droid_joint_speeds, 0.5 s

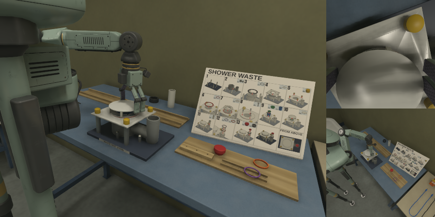R joints -73 110 65 134 58 93 -47, 525 -10 966, 0 0 -100, -33 -94 0, 117. Torso joints 619. Base. Camera -25 -473 1252, 81 46 -37, 52 -85 7

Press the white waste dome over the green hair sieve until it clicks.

[0.00, -0.01, 0.03, 0.01, 0.03, -0.02, -0.01, 0.10, -0.001, 0.000, 0.000, 0.000]
